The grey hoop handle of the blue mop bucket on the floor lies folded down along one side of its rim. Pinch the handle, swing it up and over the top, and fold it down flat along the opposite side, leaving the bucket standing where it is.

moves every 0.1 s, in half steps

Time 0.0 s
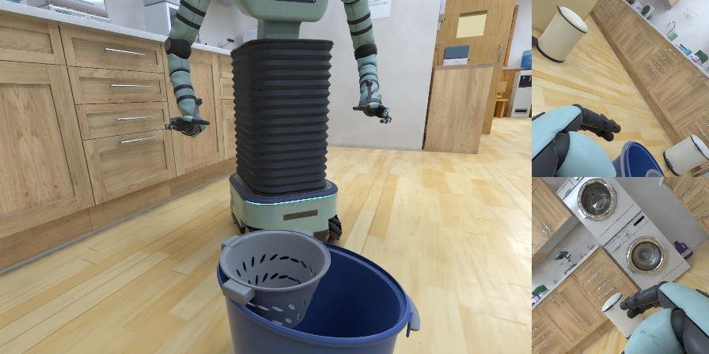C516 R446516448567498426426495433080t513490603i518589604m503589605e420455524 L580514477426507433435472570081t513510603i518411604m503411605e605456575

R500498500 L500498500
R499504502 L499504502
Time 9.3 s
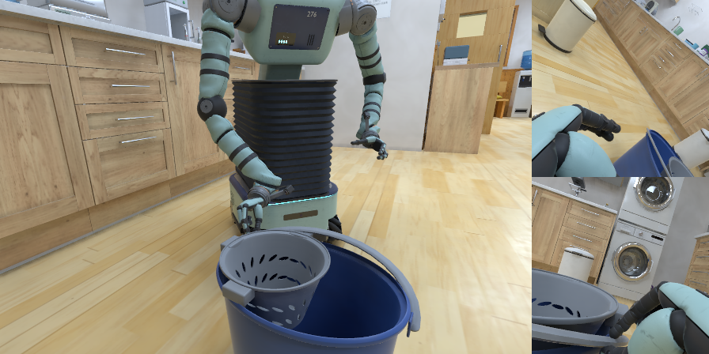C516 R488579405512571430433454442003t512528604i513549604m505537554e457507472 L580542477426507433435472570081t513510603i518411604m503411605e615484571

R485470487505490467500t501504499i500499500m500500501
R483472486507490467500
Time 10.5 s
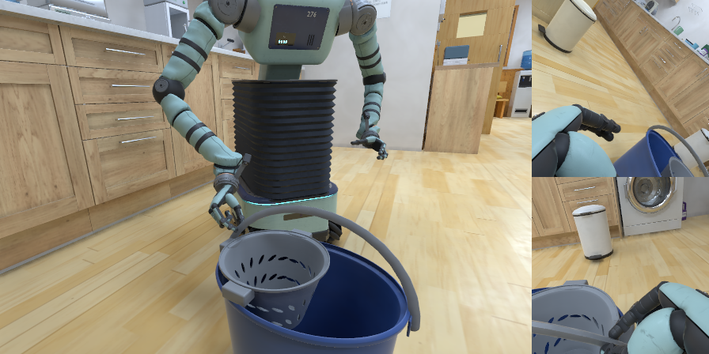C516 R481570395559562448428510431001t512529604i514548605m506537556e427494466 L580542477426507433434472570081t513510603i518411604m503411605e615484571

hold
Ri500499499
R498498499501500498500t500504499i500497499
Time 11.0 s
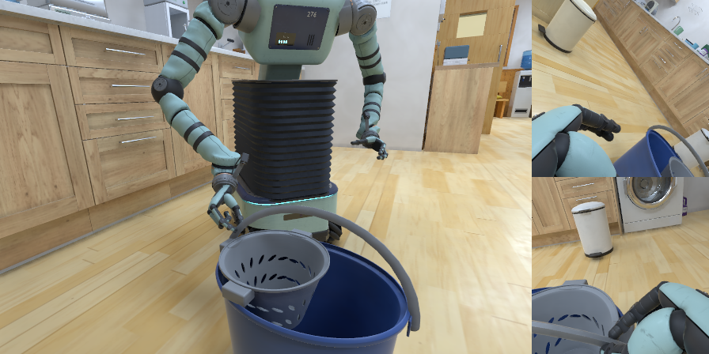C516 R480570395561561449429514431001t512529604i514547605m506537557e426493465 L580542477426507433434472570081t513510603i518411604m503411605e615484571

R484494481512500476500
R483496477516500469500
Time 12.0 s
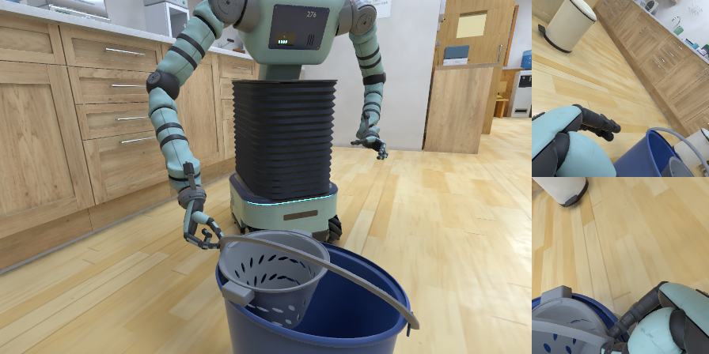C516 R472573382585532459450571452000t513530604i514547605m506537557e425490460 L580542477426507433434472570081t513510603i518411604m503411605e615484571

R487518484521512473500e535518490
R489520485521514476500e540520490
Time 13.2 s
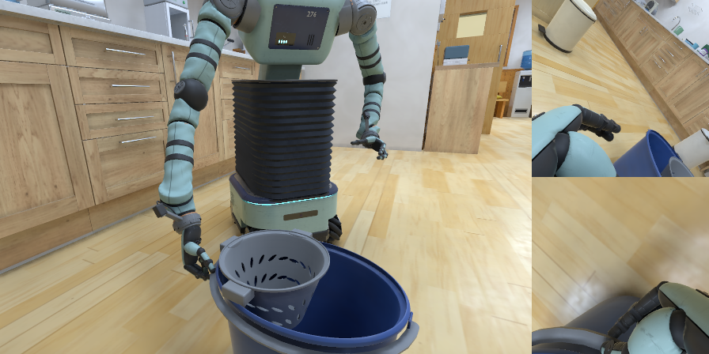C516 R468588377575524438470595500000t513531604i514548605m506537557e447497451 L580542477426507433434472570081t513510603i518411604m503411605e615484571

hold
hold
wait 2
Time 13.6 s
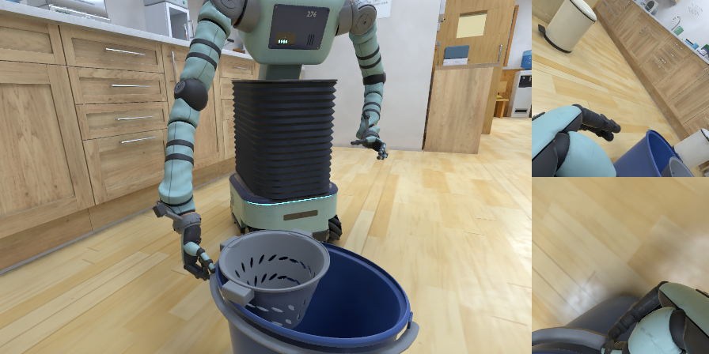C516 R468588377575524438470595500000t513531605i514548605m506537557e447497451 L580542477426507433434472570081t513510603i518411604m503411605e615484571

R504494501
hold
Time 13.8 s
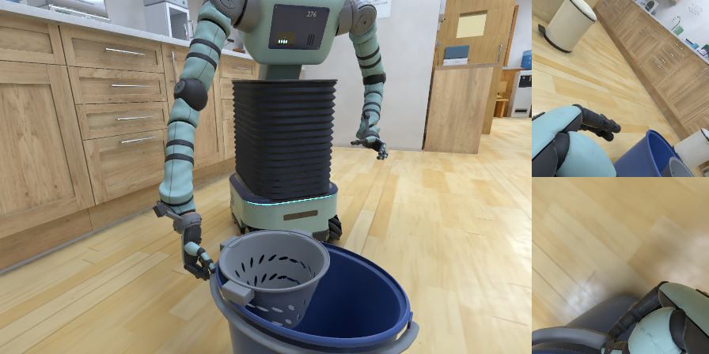C516 R468588377575524438470595500000t513531605i514548605m506537557e447497451 L580542477426507433434472570081t513510603i518411604m503411605e615484571

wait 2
R502494501t499501499i500498499
Rt500499500i500499500
Ri500501500
Rt500498500i500501500
Rt500497500i500502500
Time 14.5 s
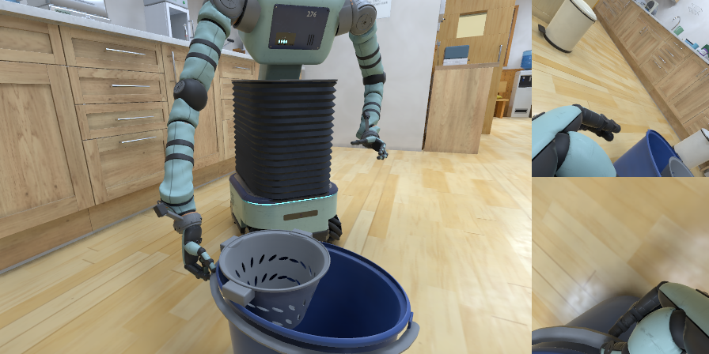C516 R468588377575524438470595500001t513530604i514549605m506537557e447497451 L580542477426507433434472570081t513510603i518411604m503411605e615484571

hold
Ri500502500
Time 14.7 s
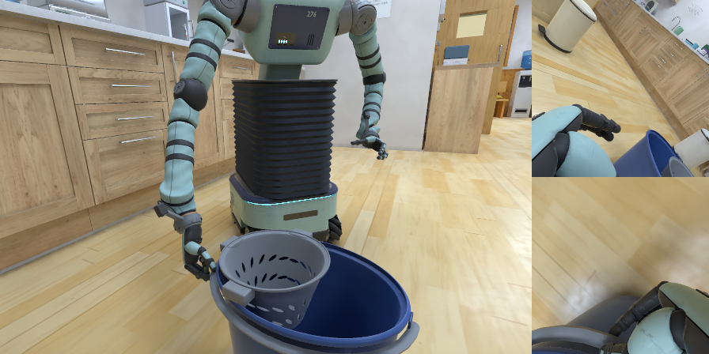C516 R469587377575524438470595500002t513529604i514550605m506537557e447497451 L580542477426507433434472570081t513510603i518411604m503411605e615484571

Ri500501500
Rt500499500m500500502
R496494502m500501503
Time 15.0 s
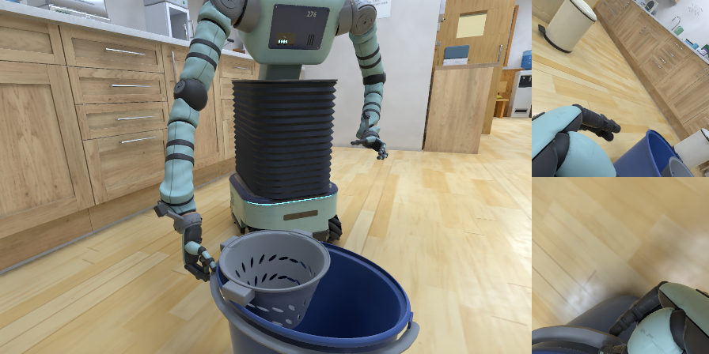C516 R469587377575524438470595500004t513527604i514551605m506537557e447497451 L580542477426507433434472570081t513510603i518411604m503411605e615484571

R490494502i499500500
R483496507m500500502
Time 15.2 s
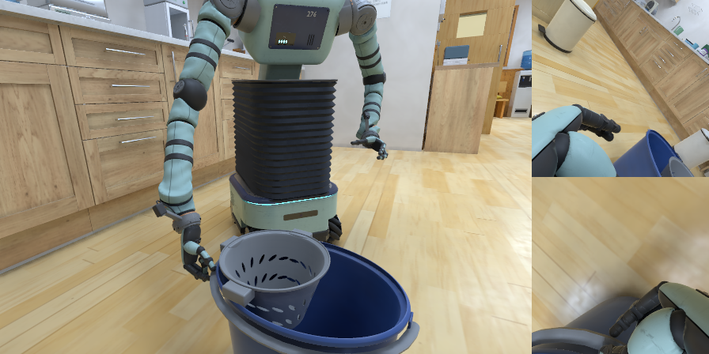C516 R468587377575524438470595500005t513527604i514551605m506537559e447497451 L580542477426507433434472570081t513510603i518411604m503411605e615484571

R475492513m500500502
R469484518500502500500
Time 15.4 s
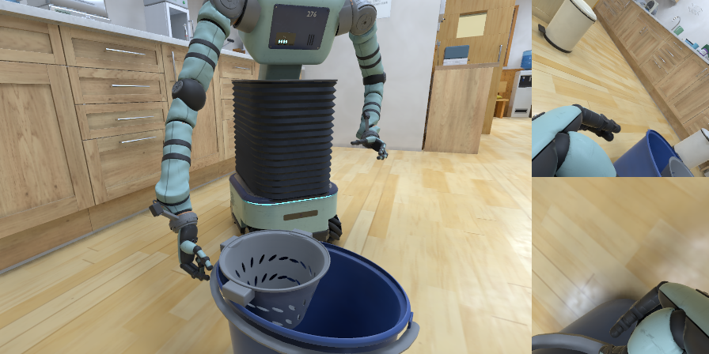C516 R465587378575524438470595500005t513527604i513551605m506537560e444497452 L580542477426507433435472570081t513510603i518411604m503411605e615484571

R468464522
R471438530m500500501
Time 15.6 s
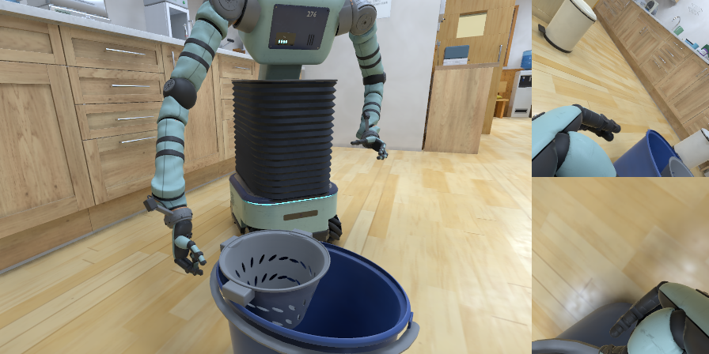C516 R461584380574524437469595501005t513527604i513551605m506537561e435495456 L580542477426507433435472570081t513510603i518411604m503411605e615484571

R479418543
R484406549
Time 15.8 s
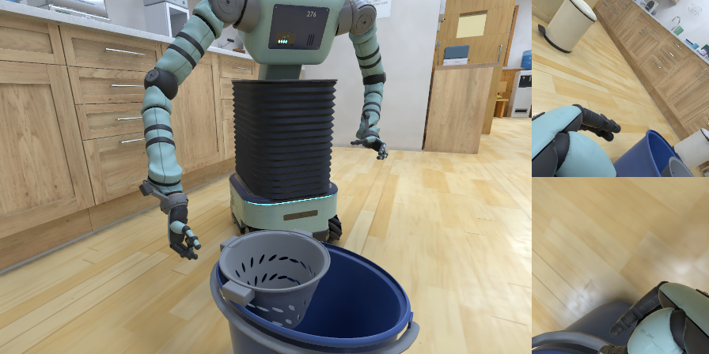C516 R459576385574524437469595501005t513527604i513551605m506537561e421486459 L580542477426507433434472570081t513510603i518411604m503411605e615484571

R489404549m500499501
R495414543
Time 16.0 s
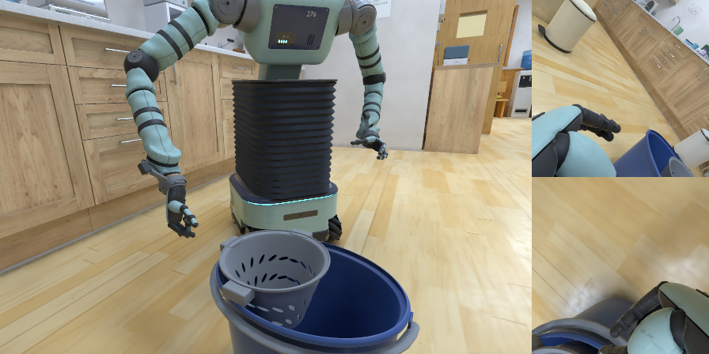C516 R457566390573525437469595501005t513527604i513551605m506537562e411474457 L580542477426507433434472570081t513510603i518411604m503411605e615484571

R498432533
R500452521
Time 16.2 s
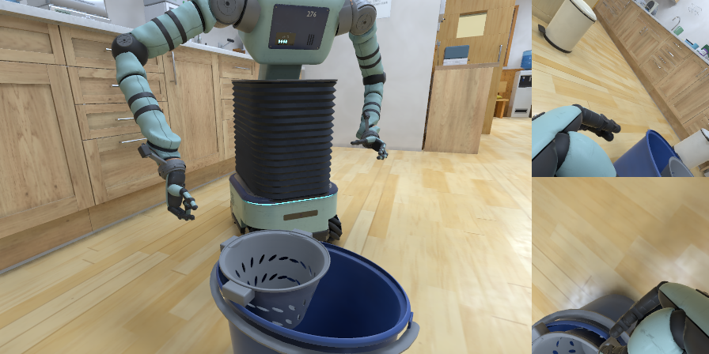C516 R457560394574525437469595501004t513527604i513551605m506537562e406466456 L580542477426507433434472570081t513510603i518411604m503411605e615484571

R501470511
hold
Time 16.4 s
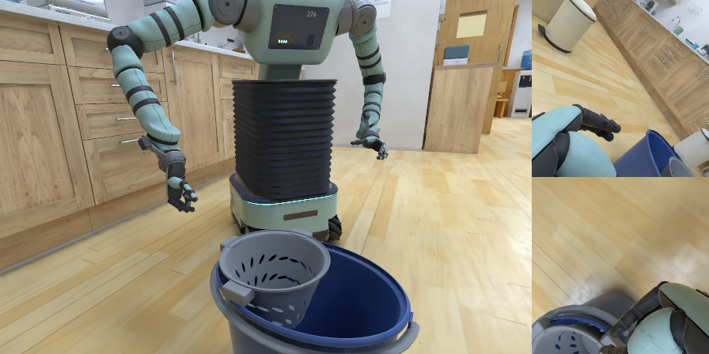C516 R457555396574524437469595501004t513527604i513551605m506536562e405462456 L580542477426507433434472570081t513510603i518411604m503411605e615484571

hold
hold
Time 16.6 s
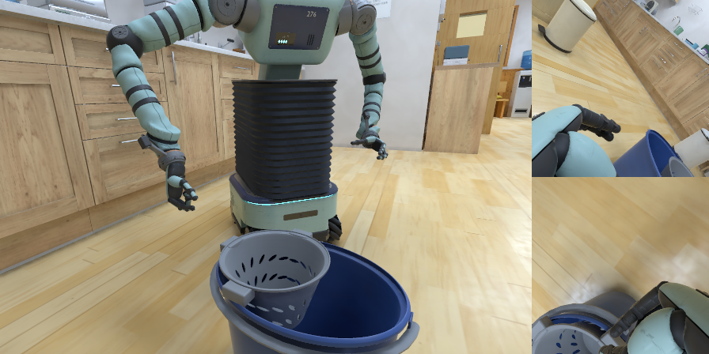C516 R457555396574524437470595501004t513527604i513551605m506536562e405462456 L580542477426507433434472570081t513510603i518411604m503411605e615484571

hold
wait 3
R499498502
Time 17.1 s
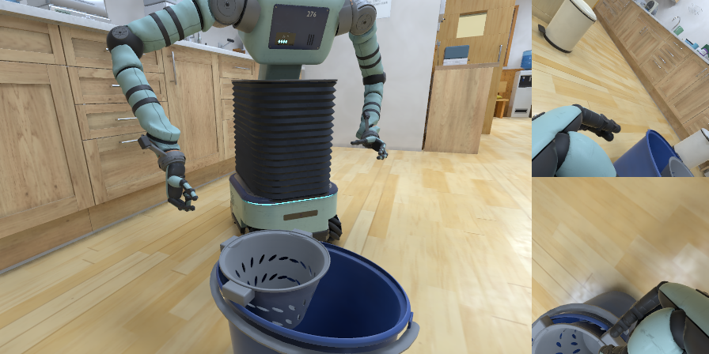C516 R457555396574524437470595501004t513527604i513551605m506536562e405463456 L580542477426507433434472570081t513510603i518411604m503411605e615484571

hold
hold
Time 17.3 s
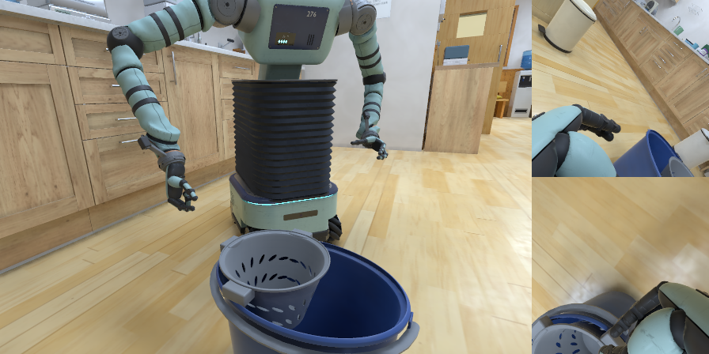C516 R457555396574524437470595501004t513527604i513551605m506536562e405463456 L580542477426507433434472570081t513510603i518411604m503411605e615484571

hold
hold
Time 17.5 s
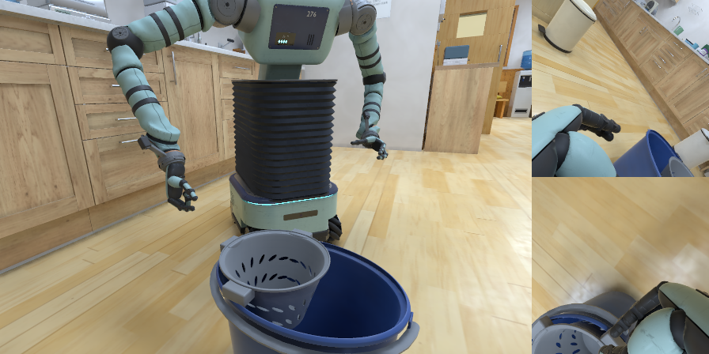C516 R457555396574524437470595501004t513527604i513551605m506536562e405463456 L580542477426507433434472570081t513510603i518411604m503411605e615484571

hold
hold
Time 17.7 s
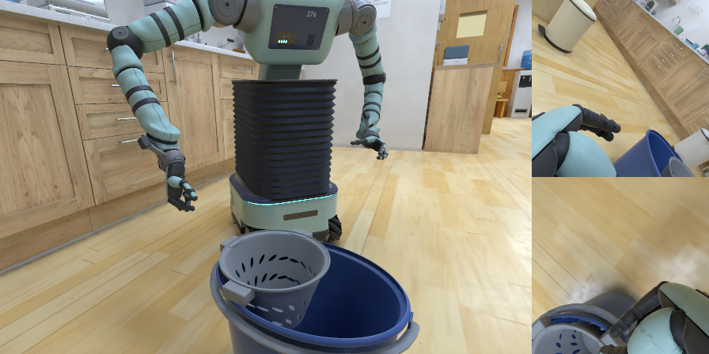C516 R457555396574524437470595501004t513527604i513551605m506536562e405463456 L580542477426507433434472570081t513510603i518411604m503411605e615484571

hold
hold
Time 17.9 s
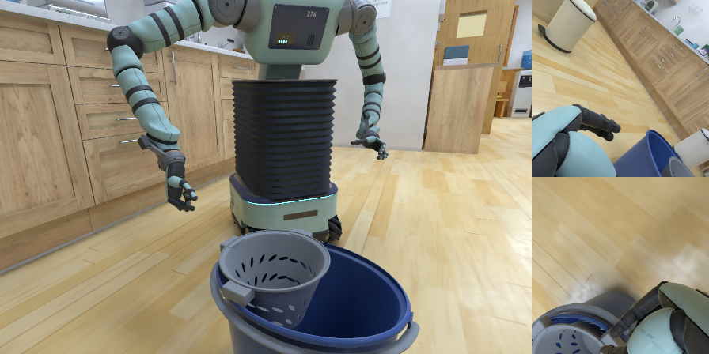C516 R457555396574524437470595501004t513527604i513551605m506536562e405463456 L580542477426507433434472570081t513510603i518411604m503411605e615484571

done
